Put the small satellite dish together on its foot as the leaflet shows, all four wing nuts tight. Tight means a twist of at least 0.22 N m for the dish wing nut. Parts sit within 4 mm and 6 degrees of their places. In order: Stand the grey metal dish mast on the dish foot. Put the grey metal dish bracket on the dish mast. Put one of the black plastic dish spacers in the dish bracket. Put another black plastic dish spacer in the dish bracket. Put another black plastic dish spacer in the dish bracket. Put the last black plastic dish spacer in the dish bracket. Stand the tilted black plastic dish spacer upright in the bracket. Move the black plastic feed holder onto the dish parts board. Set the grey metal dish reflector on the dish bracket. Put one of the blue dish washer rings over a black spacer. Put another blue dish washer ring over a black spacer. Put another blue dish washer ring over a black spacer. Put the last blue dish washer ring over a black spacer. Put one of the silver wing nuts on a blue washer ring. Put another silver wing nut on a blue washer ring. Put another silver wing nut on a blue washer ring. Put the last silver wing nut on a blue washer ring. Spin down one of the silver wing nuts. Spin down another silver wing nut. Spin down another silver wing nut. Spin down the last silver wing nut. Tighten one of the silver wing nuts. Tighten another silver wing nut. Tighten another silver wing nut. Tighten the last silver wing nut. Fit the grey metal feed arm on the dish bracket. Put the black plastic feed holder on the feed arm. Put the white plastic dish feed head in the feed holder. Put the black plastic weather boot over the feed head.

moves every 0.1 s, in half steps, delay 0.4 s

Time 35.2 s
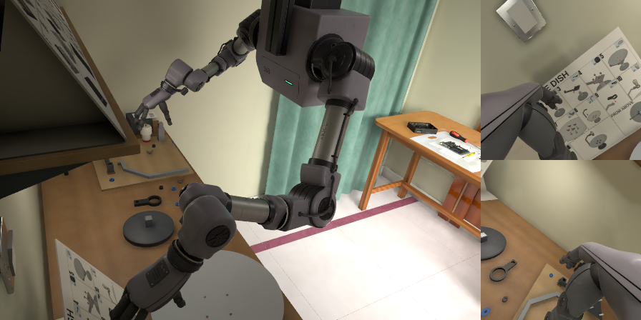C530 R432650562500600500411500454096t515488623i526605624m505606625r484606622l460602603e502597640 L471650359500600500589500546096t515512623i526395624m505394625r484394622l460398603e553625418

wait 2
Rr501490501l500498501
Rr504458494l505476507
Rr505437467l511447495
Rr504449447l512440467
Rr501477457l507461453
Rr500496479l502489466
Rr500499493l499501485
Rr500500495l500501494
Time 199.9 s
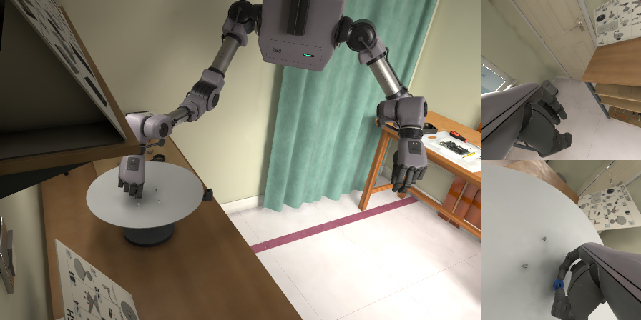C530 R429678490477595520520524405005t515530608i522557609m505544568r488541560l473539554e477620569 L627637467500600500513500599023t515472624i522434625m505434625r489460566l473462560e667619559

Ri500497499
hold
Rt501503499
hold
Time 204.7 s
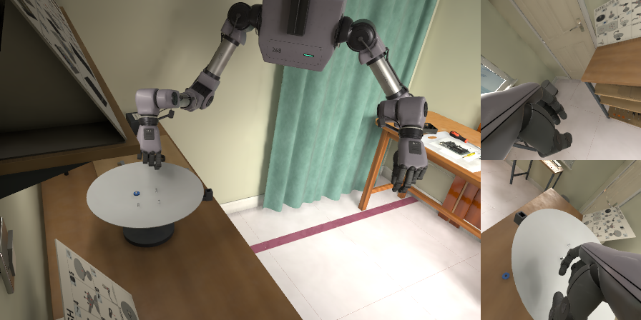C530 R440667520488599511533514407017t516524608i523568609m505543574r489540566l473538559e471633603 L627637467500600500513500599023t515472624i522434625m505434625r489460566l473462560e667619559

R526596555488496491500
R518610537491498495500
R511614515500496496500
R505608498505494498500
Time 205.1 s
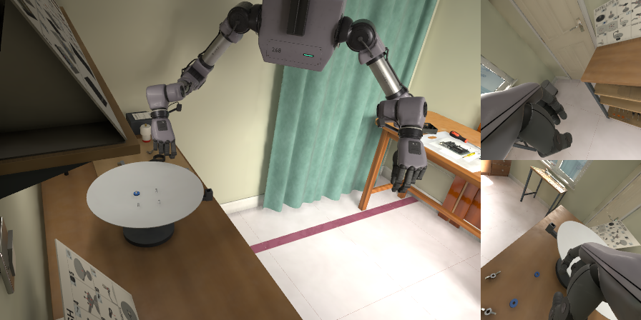C530 R448672542496600501541503409017t516524608i523569609m505543574r489540566l473538559e460626638 L626637468500600500513500599023t515472624i522434625m505434625r489460566l473462560e667619559

R503586486506494500500
R501566492
R501536498
R499516502
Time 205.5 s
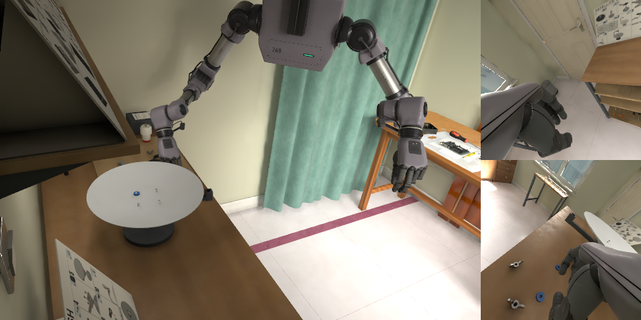C530 R452698548500600498544498410017t516524608i523569609m505543574r489540566l473538559e471631641 L627637468500600500512500599023t515472624i522434625m505434625r489460566l473462560e667619559

R498502499500500500500
hold
hold
R499508502
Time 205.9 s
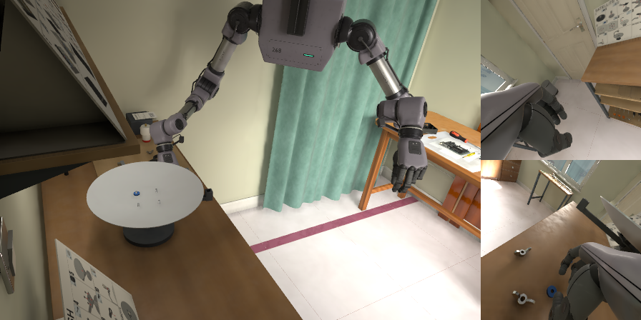C530 R452708547500600500546500411017t516524608i523569609m505543574r489540566l473538559e475634635 L626637468500600500513500599023t515472624i522434625m505434625r489460566l473462560e667619559

R497522503
R497528503
R499528502
R501518503
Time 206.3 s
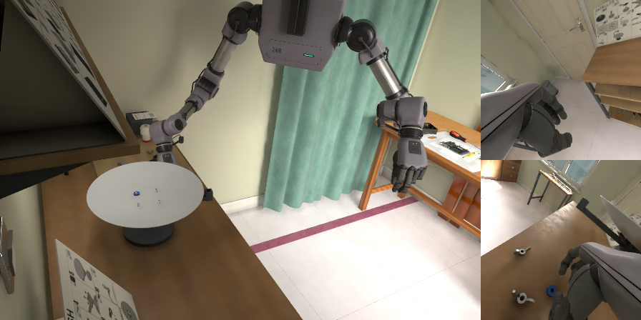C530 R452708547500600500546500411017t516524608i523569609m505543574r489540566l473538559e475634635 L627637467500600500513500599023t515472624i522434625m505434625r489460566l473462560e667619559

R502508501
R500502500
hold
hold
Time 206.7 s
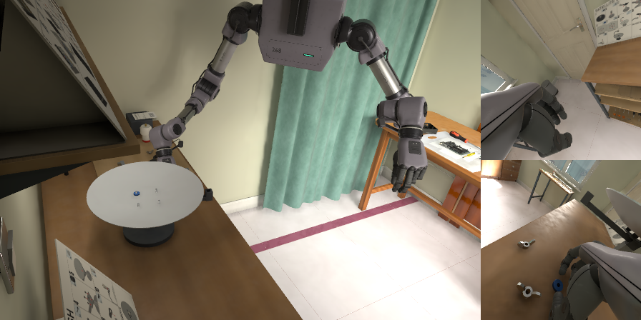C530 R451714548500600500546500411017t516524608i523569609m505543574r489540566l473538559e476635632 L627637467500600500513500599023t515472624i522434625m505434625r489460566l473462560e667619559

hold
R500502500
R500504500
hold
R500500500
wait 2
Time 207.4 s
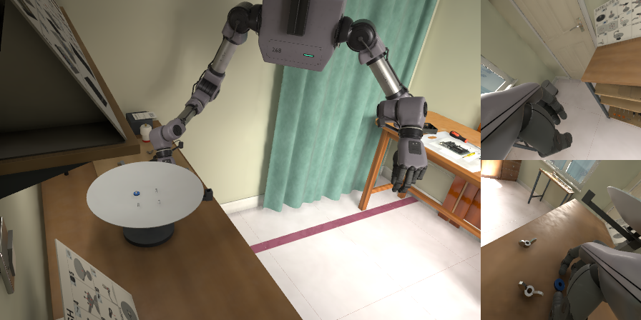C530 R451715548500600500546500411017t516524608i523569609m505543574r489540566l473538559e476635632 L627637467500600500513500599023t515472624i522434625m505434625r489460566l473462560e667619559

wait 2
Rt499499500
Rt500502500i500499500
R498500499t500505500i500495500
R498502499
Ri500495500
R500502500i500495500
R500504500
Rt500502500i500496500
R500502500t500503501i500496501
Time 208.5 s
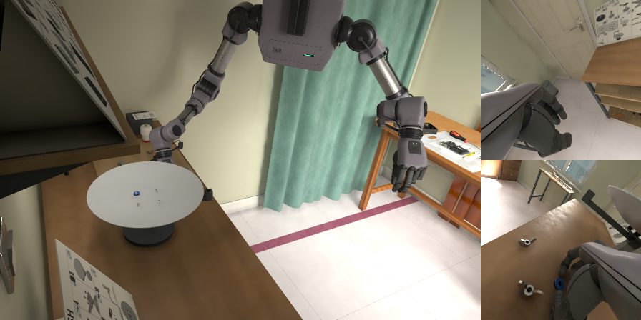C530 R451715548500600500546500411012t516528608i523565609m505543574r489540566l473538559e476635632 L627637467500600500513500599023t515472624i522434625m505434625r489460566l473462560e667619559

Rt500501501i500498501
Rt500500499i500499499m500500499r500500499
Rt500501499i500499498m500500497r500500497l500500498
Rt500503499i500497498
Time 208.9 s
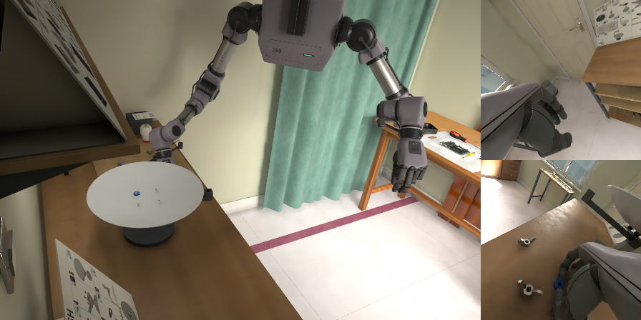C530 R451715548500600500546500411008t516529608i522560609m505543574r489540566l473538559e476635631 L626637467500600500513500599023t515472624i522434625m505434625r489460566l473462560e667619559

Rm500500497r500500497l500500497
R500496500i500497500m500500497r500500497
R499474502
R499444504497502501500i500497499m500500497r500501498l500501498
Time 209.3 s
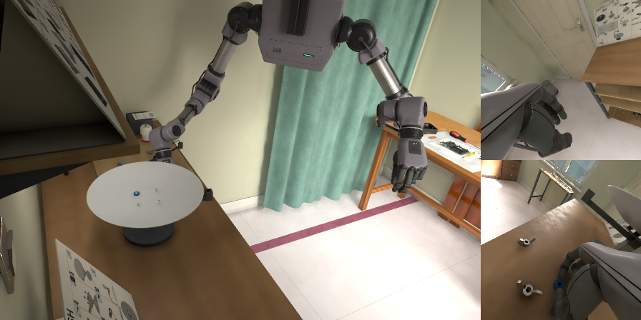C530 R451715548500600500546500411007t516530608i522559609m505544573r489540565l473538559e476635631 L627637467500600500513500599023t515472624i522434625m505434625r489460566l473462560e667619559

R502412507491504501500
R505394508489504500500
R504384501490504498500
R502384490
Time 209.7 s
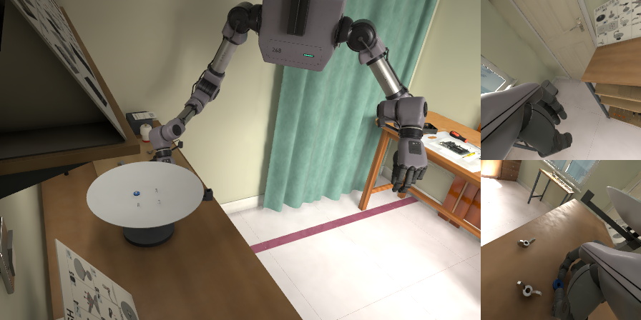C530 R451713548500600500546500411006t516530608i522558609m505544569r489540561l473538556e476635633 L627637467500600500513500599023t515472624i522434625m505434625r489460566l473462560e667619559

R499390468498502499500
R500402444503502499500
R500418421507504498500
R497436405509504499500
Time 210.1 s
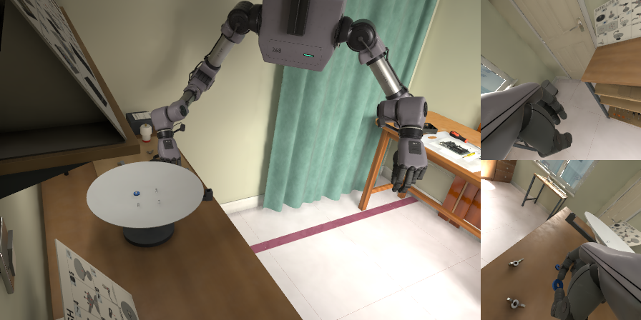C530 R452691549499600493543494410006t516530608i522558609m505544567r488541560l473539554e468627646 L627637468500600500513500599023t515472624i522434625m505434625r489460566l473462560e667619559

R498456392507506498500
R497474383504508500500
R496488381504510500500
R496498381504510501500
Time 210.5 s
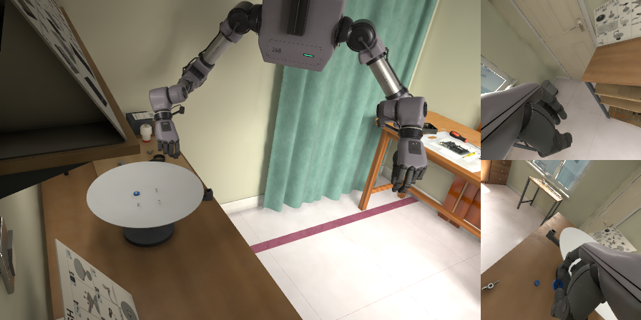C530 R451670538499600495541496409006t516530608i522558609m505544567r488541560l473539554e461626639 L626637468500600500513500599023t515472624i522434625m505434625r489460566l473462560e667619559

R495508383501512503500
R494516385499514502500
R494528391499516502500
R495536404499516502500
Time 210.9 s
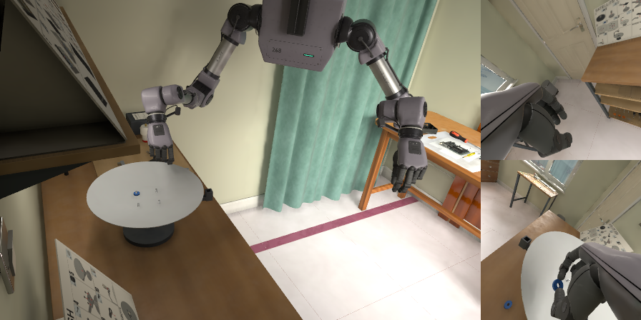C530 R450663510501600500535499406006t516530608i522558609m505544567r488541560l473539554e474633599 L627637467500600500512500599023t515472624i522434625m505434625r489460566l473462560e667619559

R498544442499510504500
R498544476499506504500
R498532495t501504499i500497499
hold
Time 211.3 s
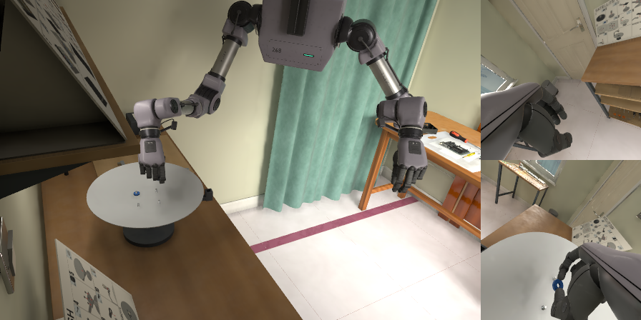C530 R449666488501600501527500404006t516530608i522558609m505544567r488541560l473539554e479628580 L627637467500600500512500599023t515472624i522434625m505434625r489460566l473462560e667619559

hold
hold
hold
hold
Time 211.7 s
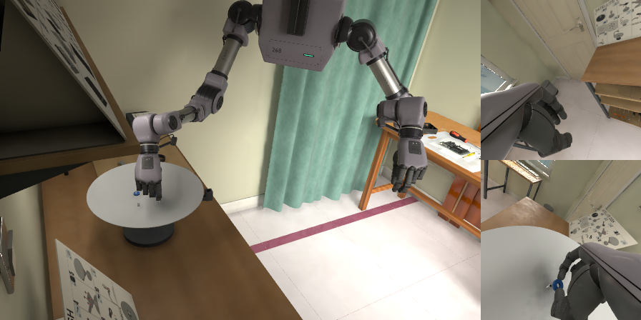C530 R449674480500600500522500402006t516530608i522558609m505544567r488541560l473539554e482624572 L627637467500600500512500599023t515472624i522434625m505434625r489460566l473462560e667619559

R502502501501500503500
R506504500505500508500
R510506502508500512500
R511506500508500514500
R508506501507500511500
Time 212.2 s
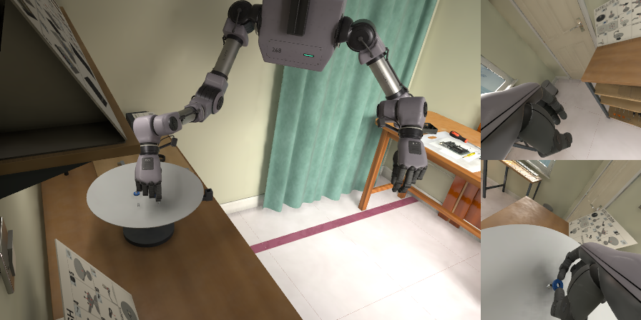C530 R448675480499600500521501402006t516531608i522558610m505544567r488541560l473539554e482624572 L626637467500600500513500599023t515472624i522434625m505434625r489460566l473462560e667619559

R504504501505500508500
R503504499
R501506498
R499508497
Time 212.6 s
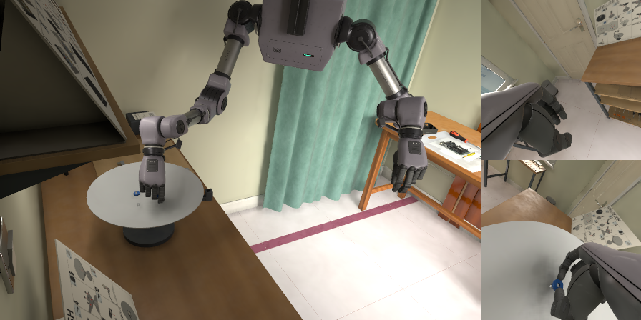C530 R450676481491599506521508403006t516531608i522558610m505544567r488541560l473539554e486625571 L627637467500600500513500599023t515472624i522434625m505434625r489460566l473462560e667619559

R499508497
R499508497
R500510500
R499510502
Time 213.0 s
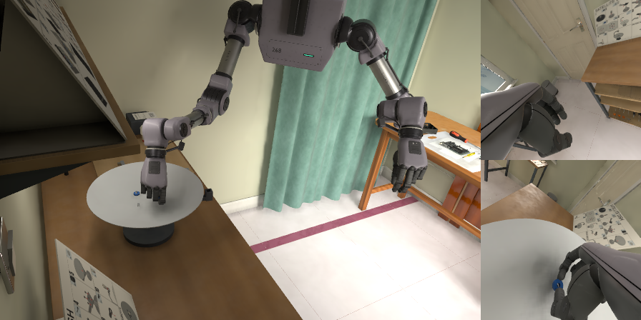C530 R450677481489599507521509403006t516531608i522558610m505544567r488541560l473539554e487625570 L627637467500600500513500599023t515472624i522434625m505434625r489460566l473462560e667619559

R499512502
R499510502
hold
hold
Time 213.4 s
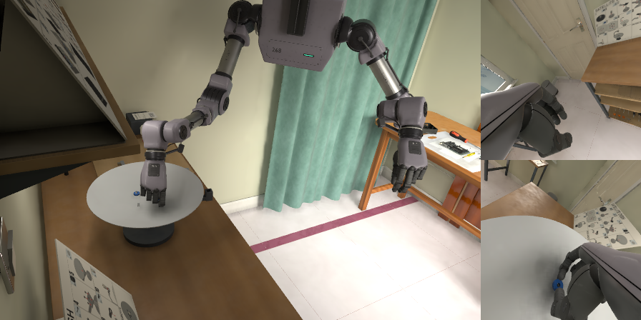C530 R450679480489599507521509403006t516531608i522558610m505544567r488541560l473539554e487624569 L627637467500600500513500599023t515472624i522434625m505434625r489460566l473462560e667619559

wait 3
R502500501
hold
hold
Rt500502499i500497499
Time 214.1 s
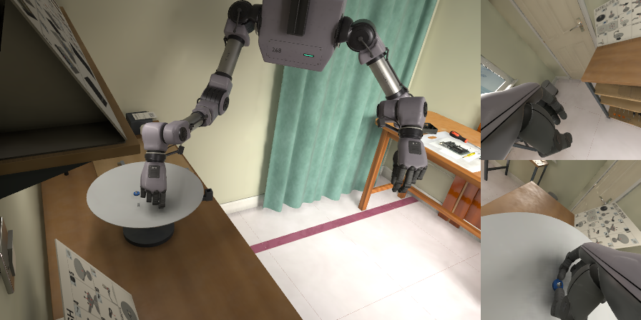C530 R450680480489599507521509403005t516531608i522558610m505544567r488541560l473539554e487624570 L627637467500600500513500599023t515472624i522434625m505434625r489460566l473462560e667619559

Rt500501500i500499500
Rt500499500i500501500
hold
R500502500t500498500i500501500
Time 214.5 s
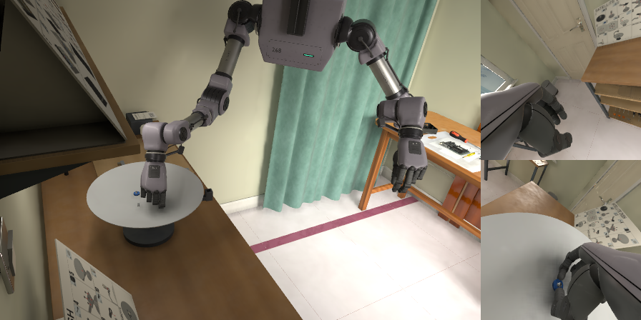C530 R450680480489599507521509403005t516531608i522559610m505544567r488541560l473539554e487624570 L626637467500600500513500599023t515472624i522434625m505434625r489460566l473462560e667619559

Rt500498500i500503500m500500501r500500501l500500501
Rt500495500i501507500m500500503r500499503l500499502
Rt500495500i501508500m500500505r500499504l500499504
Rt500497500m500500505r500499504
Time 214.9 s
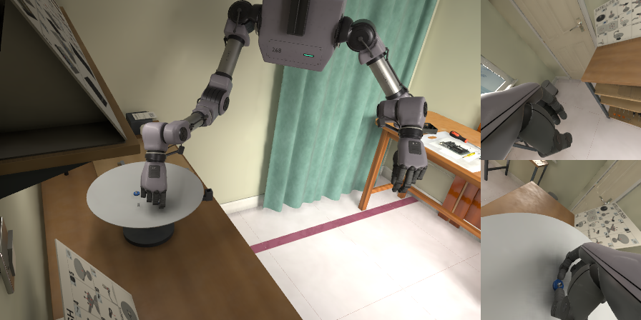C530 R450680480489599507521509403006t515530609i522559610m505544567r488541560l473539554e487624570 L627637467500600500513500599023t515472624i522434625m505434625r489460566l473462560e667619559

Rm500500504l500500503
R499496502r500500502
R493470508500506500500
R482444521500514500500
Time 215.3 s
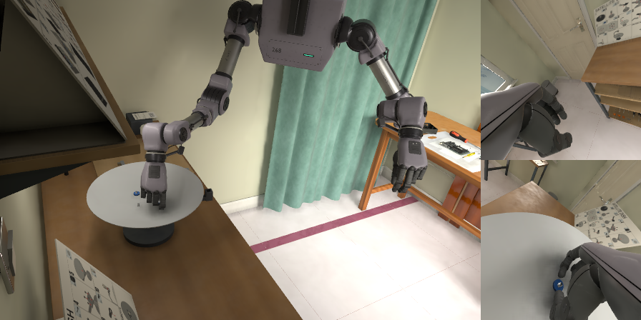C530 R450680480489599507521509403013t515526608i523565610m505543570r489540563l473538556e487624570 L627637467500600500513500599023t515472624i522434625m505434625r489460566l473462560e667619559

R454440549501532498500
R431454577500546496500
R419470589500550496500
R418478593499550497500t500499500i500501500
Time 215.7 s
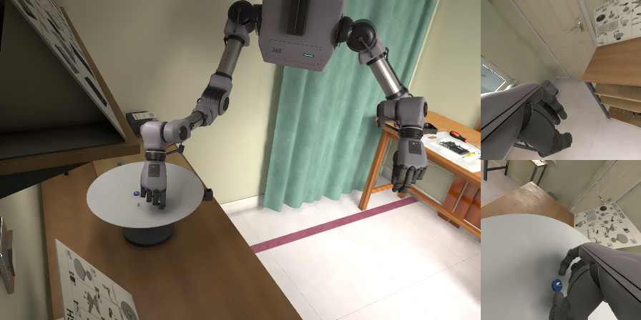C530 R450678481489599507519509402016t515525608i523568610m505543574r489540566l473538559e487625571 L627637467500600500513500599023t515472624i522434625m505434625r489460566l473462560e667619559

R419486591498550499500
R415492596496550499500
R415500596496548499500
R415510596496546499500
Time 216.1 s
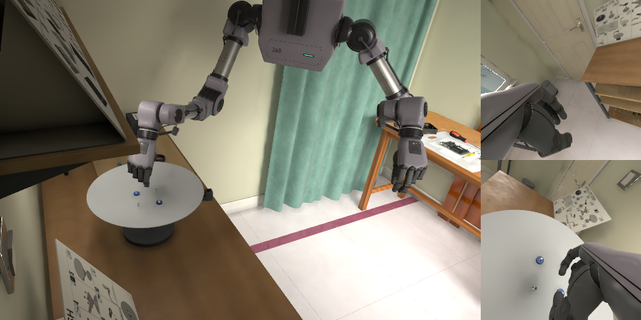C530 R437667496494599509490508401016t515525608i523568610m505543574r489540566l473538559e481630584 L627637468500600500513500599023t515472624i522434625m505434625r489460566l473462560e667619559

R421528592496544499500
R427544586496540499500
R430560583497538501500
R437568577497536501500
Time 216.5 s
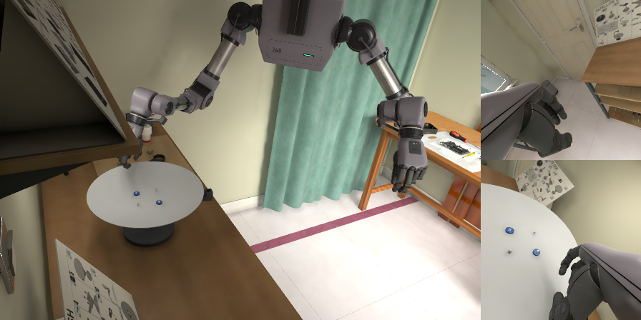C530 R419665516498600508455506411017t515524608i523569610m505543574r489540566l473538559e469632604 L626637467500600500513500599023t515472624i522434625m505434625r489460566l473462560e667619559

R440578574496534500500
R441586572495532502500
R450592558494530504500
R466594545494524504500
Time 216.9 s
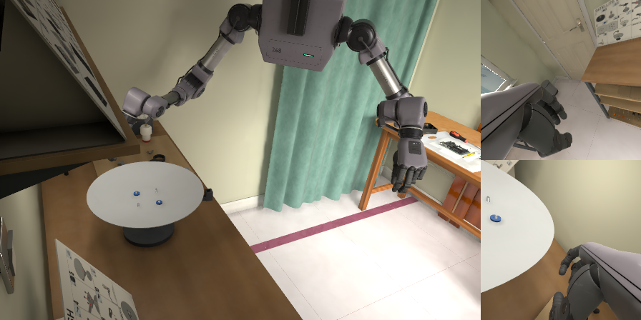C530 R403674535501600506430505429017t515524608i523569610m505543574r489540566l473538559e461628621 L626637468500600500513500599023t515472624i522434625m505434625r489460566l473462560e667619559

R482580525497514503500
R494560511499506502500
R501530498
hold
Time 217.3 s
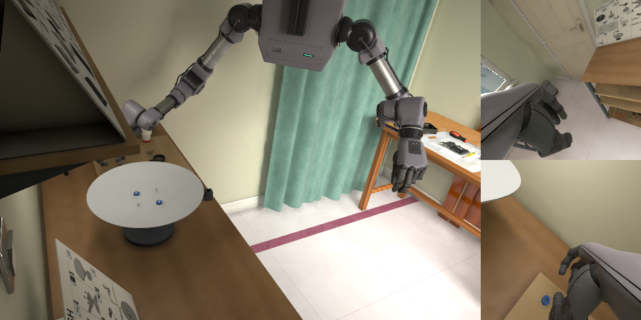C530 R391692550501600502415502448017t515524608i523569610m505543574r489540566l473538559e461628626 L626637468500600500513500599023t515472624i522434625m505434625r489460566l473462560e667619559

R500500500
hold
R501504498
R501516498
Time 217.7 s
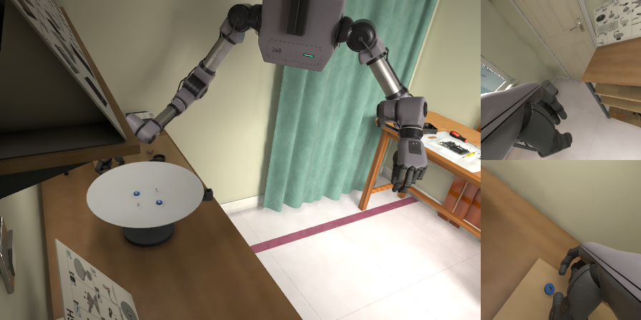C530 R389705554501600500411500454017t515524608i523569610m505543574r489540566l473538559e464630621 L627637467500600500513500599023t515472624i522434625m505434625r489460566l473462560e667619559

R501528498
R502534501
R502530501
R500518500
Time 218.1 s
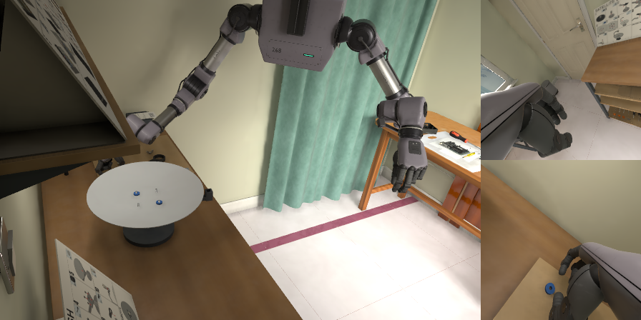C530 R389705554500600500411500454017t515524608i523569610m505543574r489540566l473538559e464630621 L626637467500600500513500599023t515472624i522434625m505434625r489460566l473462560e667619559

hold
Ri500501500
hold
Rt500499500
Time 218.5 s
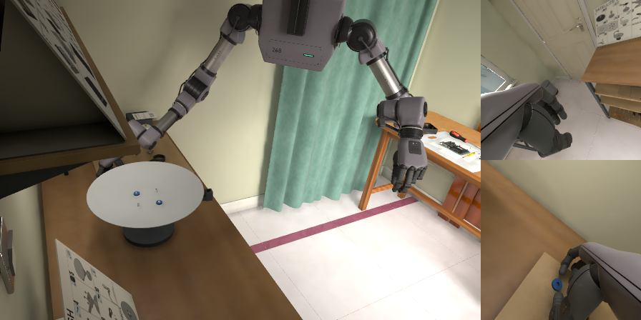C530 R389712554500600500411500454017t515524608i523569610m505543574r489540566l473538559e465631616 L627637467500600500513500599023t515472624i522434625m505434625r489460566l473462560e667619559

R500502500
R500504500
Ri500501501
R500500500
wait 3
Ri500502501
hold
Rt500502500i500498500
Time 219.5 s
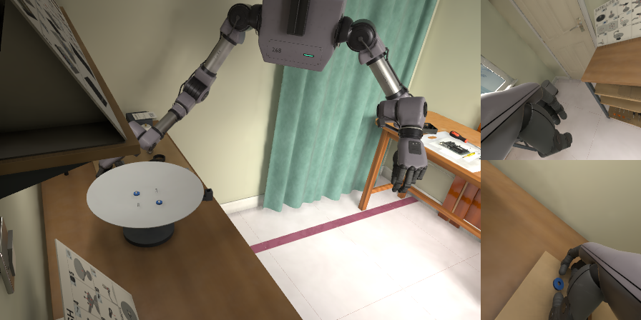C530 R389712553500600500411500454018t515523608i523569609m505543574r489540566l473538559e465631615 L627637467500600500513500599023t515472624i522434625m505434625r489460566l473462560e667619559

R502502501t500505500i499495500
hold
Ri499495500
Ri499496500
R500502500t500501500i499496500
Rt500502500i500496500
Rt500503500i500496500
Rt500504500i500496500
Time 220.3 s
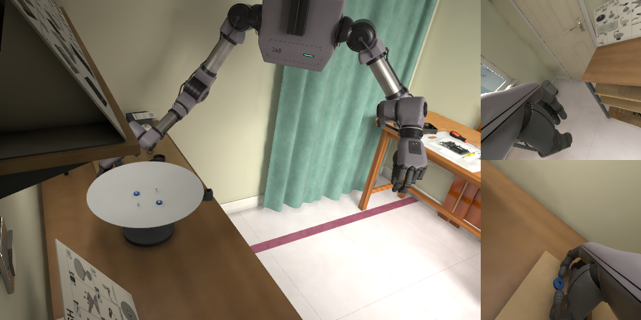C530 R389712553500600500411500454011t515528608i522564609m505543574r489540566l473538559e465631615 L627637467500600500513500599023t515472624i522434625m505434625r489460566l473462560e667619559

Rt500501500i500499500
Rt501502499i500499499m500500498r500500498l500500498
Rm500500497r500500497
Rt501503499i500497499m500500497l500500497
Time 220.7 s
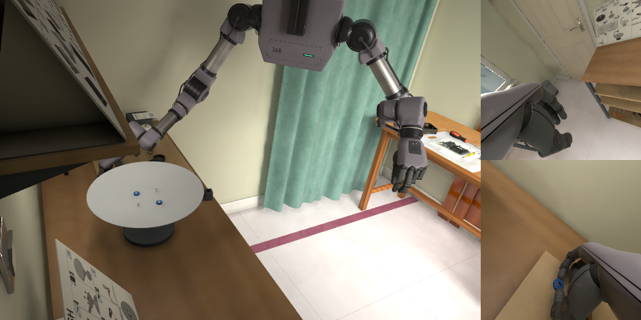C530 R389713553500600500411500454007t515529608i522559609m505543574r489540566l473538559e465631615 L626637467500600500513500599023t515472624i522434625m505434625r489460566l473462560e667619559

Rt500503500m500500497r500500497
hold
Rm500500497r500501498l500501498
hold
hold
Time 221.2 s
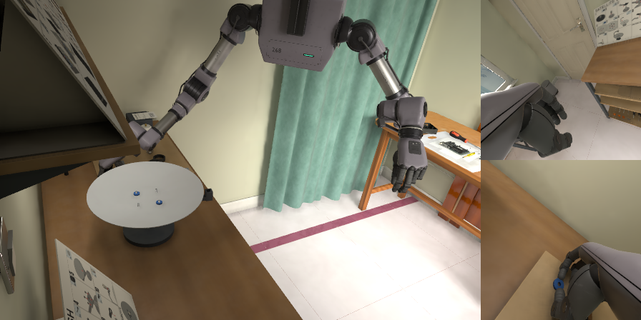C530 R389713553500600500411500454006t516530608i522559609m505543571r489540563l473538557e465631615 L626637467500600500513500599023t515472624i522434625m505434625r489460566l473462560e667619559

R504474500
R510444495501500496500
R521418484505500493500
R535402468506500489500
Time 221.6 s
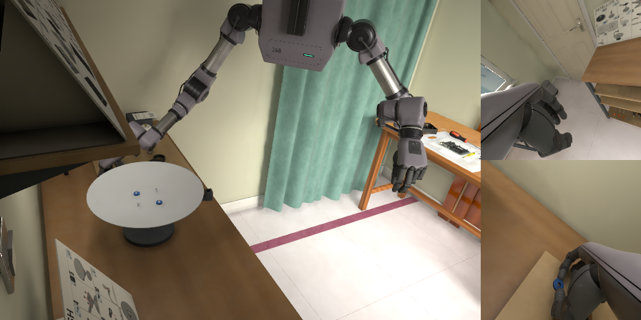C530 R389712553500600500411500454006t515530608i522559609m505544568r488541561l473539554e465631615 L626637467500600500513500599023t515472624i522434625m505434625r489460566l473462560e667619559

R547394456508498490500
R551396451508496490500
R554398437507494492500
R551408427506492496500
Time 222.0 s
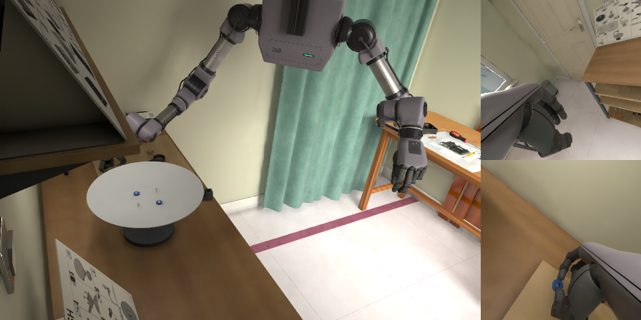C530 R392699551503600502411504454006t515530609i522558609m505543567r488541561l473539554e464630622 L626637468500600500513500599023t515472624i522434625m505434625r489460566l473462560e667619559

R551422416505490498500
R553432405503488499500t501504499i500497499r500500499
R554452396499488502500
R557470393497488503500
